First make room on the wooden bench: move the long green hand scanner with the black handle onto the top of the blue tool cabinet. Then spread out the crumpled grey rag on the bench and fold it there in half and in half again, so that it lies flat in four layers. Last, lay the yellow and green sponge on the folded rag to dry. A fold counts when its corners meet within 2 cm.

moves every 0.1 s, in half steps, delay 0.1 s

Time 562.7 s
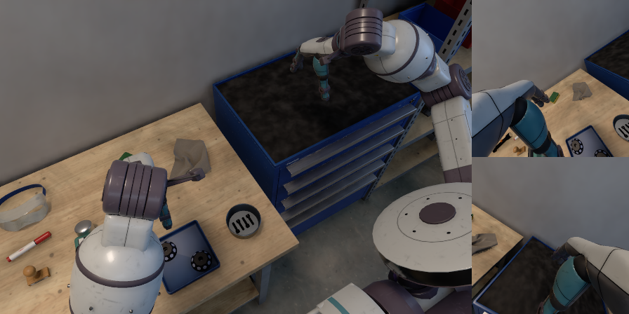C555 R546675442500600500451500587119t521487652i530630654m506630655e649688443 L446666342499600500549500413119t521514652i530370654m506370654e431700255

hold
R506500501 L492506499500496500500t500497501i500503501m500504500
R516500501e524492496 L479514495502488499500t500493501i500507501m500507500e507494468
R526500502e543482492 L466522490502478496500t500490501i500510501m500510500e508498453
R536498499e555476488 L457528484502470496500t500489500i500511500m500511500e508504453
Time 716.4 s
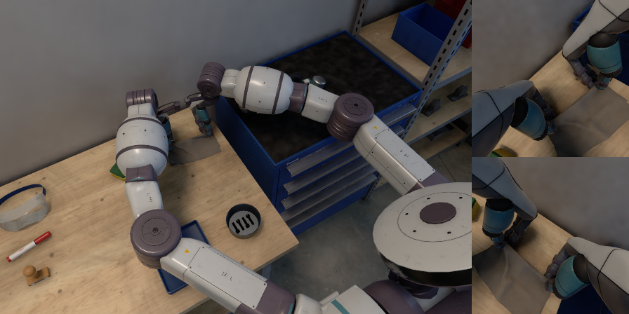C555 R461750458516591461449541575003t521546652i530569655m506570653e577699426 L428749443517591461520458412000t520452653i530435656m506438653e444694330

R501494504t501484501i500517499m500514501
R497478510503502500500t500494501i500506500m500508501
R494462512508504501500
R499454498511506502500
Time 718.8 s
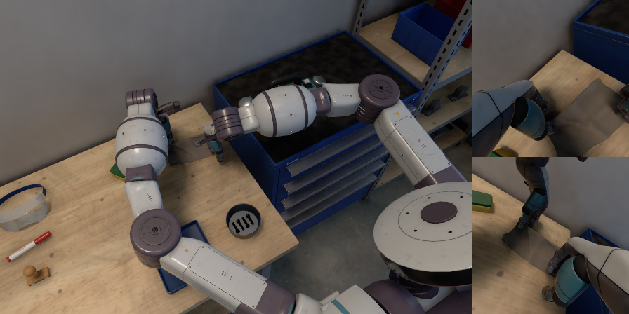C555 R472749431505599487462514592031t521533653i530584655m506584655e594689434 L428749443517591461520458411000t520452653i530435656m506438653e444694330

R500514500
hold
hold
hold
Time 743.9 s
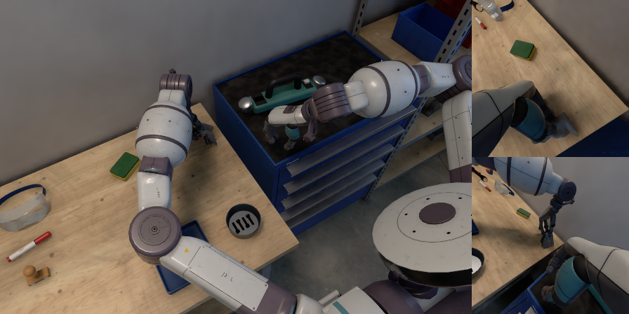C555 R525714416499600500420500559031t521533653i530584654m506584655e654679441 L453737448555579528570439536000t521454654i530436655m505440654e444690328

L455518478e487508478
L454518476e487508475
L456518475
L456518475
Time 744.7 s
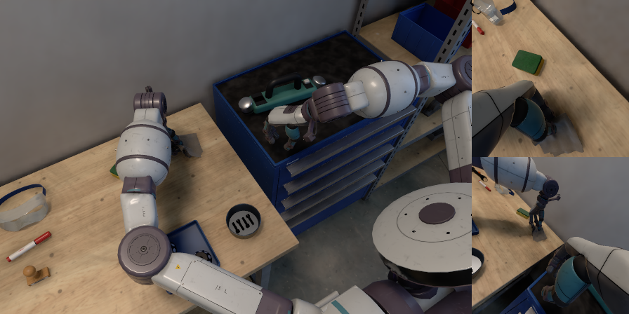C555 R525714416499600500420500559031t521533653i530584654m506584655e654679441 L433745438555579528570439536000t521454654i530436655m505440654e439695319

L462516480e493502483
L467516484
L474512487
L484508492
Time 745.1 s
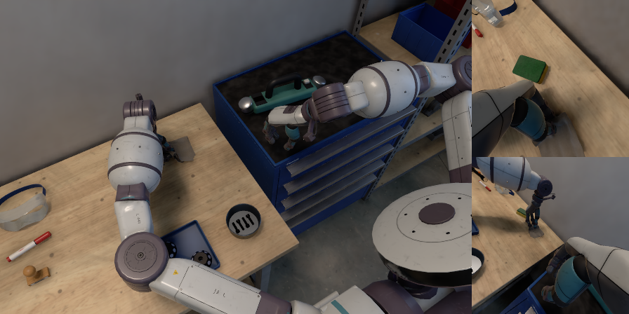C555 R525713416499600500420500559031t521533653i530584654m506584655e654679441 L426749434555579528570439536000t521454654i530436655m505440654e437696316

hold
hold
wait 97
R497502500m500499500
R481508494503504505500t500504500i500497500m500496500
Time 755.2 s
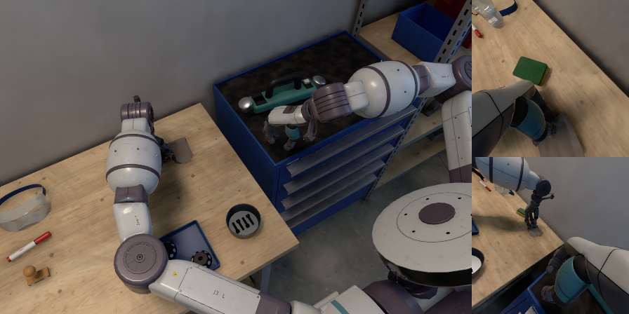C555 R525714416499600500420500559031t521533653i530584654m506584655e654679441 L425749434554579528570439536000t521454654i530436655m505440654e437696315

R459516487510506510500t500505500i500496500m500495500
R436524479514508517500i500496500
R424530475518510522500i500499500
R422540479520510525500t501509498i500495499m500497499
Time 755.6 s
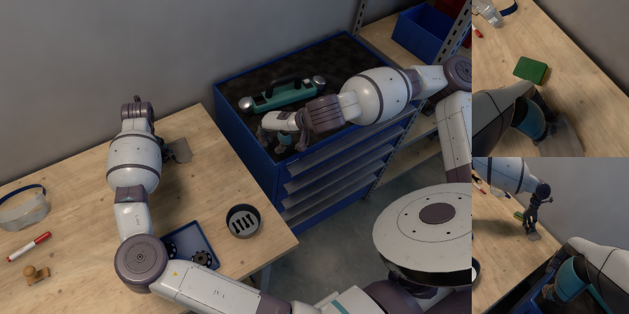C555 R514717413491599508423488563022t521537653i530580654m506579655e642680442 L426749434554579528570439536000t521454654i530436655m505440654e437696315

R425550484522510524500t500501500i500498500m500499500e426520503
R438562495523512525500t500499500e435532504
R448568502523510525500m500501500e442544504
R457570508523508523500
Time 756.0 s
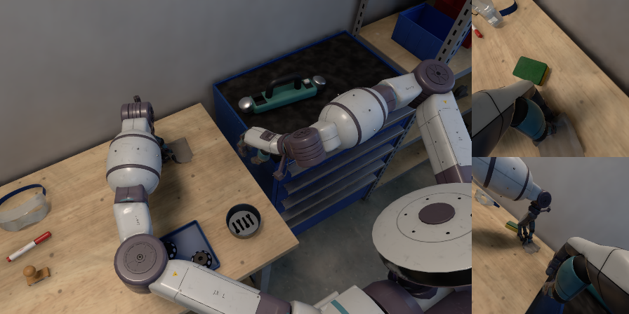C555 R499729411475594525433465565018t522539653i530578654m506577655e628686443 L425749434554579528570439536000t521454654i530436655m505440654e437696315

R466572511522508521500
R474556511517508517500
R483540507511504512500
R492520503507502507500
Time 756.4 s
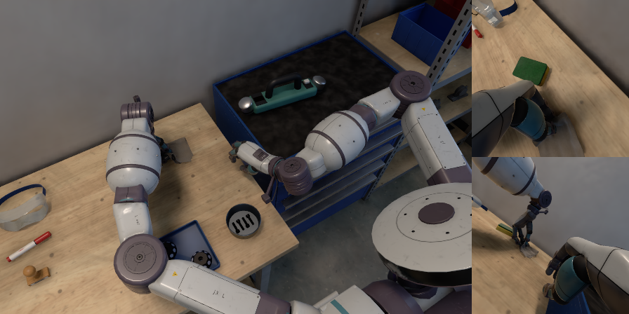C555 R491741414465585538442448563020t522538653i530578654m506578654e620696443 L425749434554579528570439536000t521454654i530436655m505440654e437696315

hold
hold
hold
hold
hold
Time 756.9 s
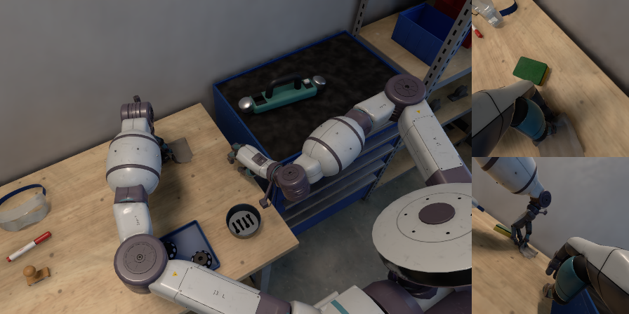C555 R491743414463584541444445562020t522538653i530578654m506578654e620697443 L426749434554579528570439536000t521454654i530436655m505440654e437696315

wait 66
R504486499496498498500 L499484498495500506500
R510472498493496493500 L496468498493500515500
R520456493490494490500 L496454498489502522500
R523446491489494488500 L495452496488504528500
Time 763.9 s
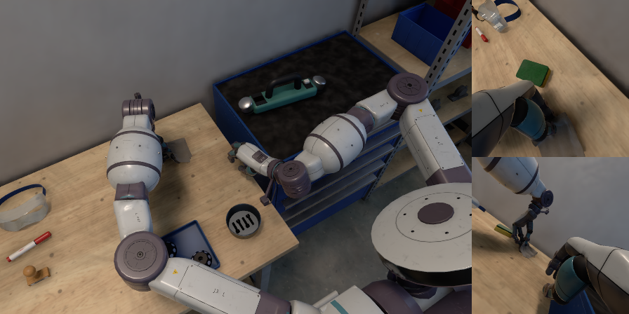C555 R492739414465586537441449562020t522538653i530578654m506578654e623693443 L424745433549584525574445538000t521454654i530436655m505440654e439692317

R526440492485492486500 L497462500492510530500e511462512
R529436492484490484500 L497480500494516529500e508466504
R533434494484490484500 L499488498494520529500
R537438496484492484500 L500486500495520531500
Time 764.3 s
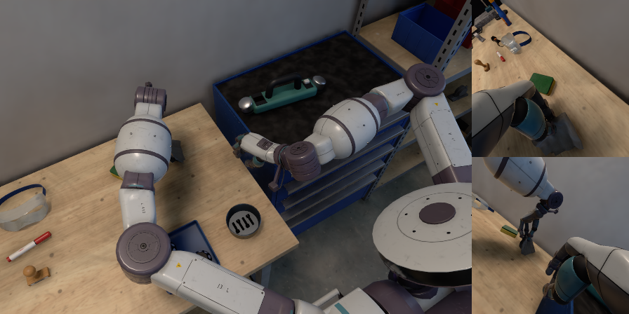C555 R498726411473593526432462563020t522538653i530578654m506578654e632683442 L423739432531594516587465534000t521454654i530436655m505440654e440685318

R543444502487492485500 L500486500496520530500
R552454508488490486500 L500488500496520530500
R559464515489492488500 L499488498496518530500
R564470518492492489500 L500488500496518530500
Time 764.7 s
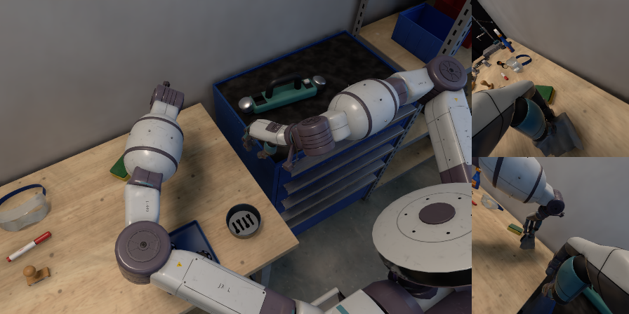C555 R509715412481597515425476561020t522538653i530578654m506578654e644678441 L422736432511599510597487520000t521454654i530436655m505440654e441682317

R564474518492492489500e570488492 L500488500495520528500
R564476518492492489500 L500490497495520528500
R565476520492492489500 L499490496496518530500e500484486
R565476520492492489500 L498490497496518530500e501482487
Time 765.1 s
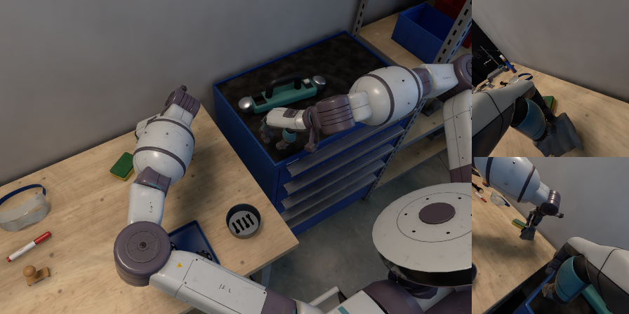C555 R523710415488599509419485557020t522538653i530578654m506578654e660677440 L421733431491599507599509506000t521454654i530436655m505440654e441678314

R565476520492492489500 L499490498495520528500e501482487
R563478519492494489500 L500492497495520528500
R553480516493494490500 L499492496497518527500
R546484514494494492500 L498494497496516525500
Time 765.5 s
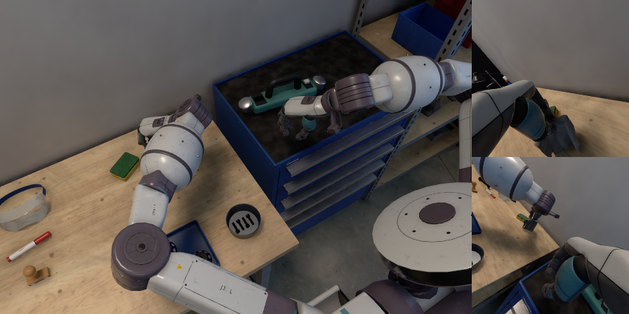C555 R538705419495600503416495553020t522538653i530578654m506578654e672678437 L420731431470595506595530491000t521453654i530436655m505440654e440676311

R534488510495496493500 L499494498497512520500
R523492508497498495500 L500496500499508513500
R511496505 L500498500500504507500
hold
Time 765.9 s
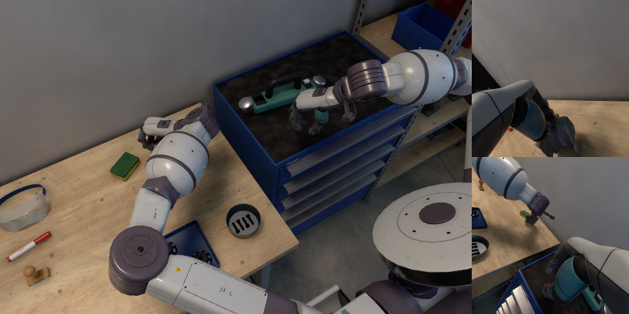C555 R545702421499600500414499551020t522538653i530578654m506578654e676679436 L419729430459591507589542484000t521453654i530436655m505440654e440675310

R500500500
hold
hold
hold
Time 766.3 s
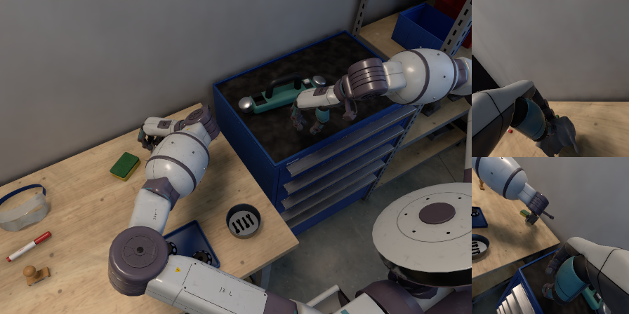C555 R545702421499600500414500551020t522538653i530578654m506578654e676679436 L419730430458591507589542483000t521453654i530436655m505440654e440675310

hold
hold
hold
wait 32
L522504497
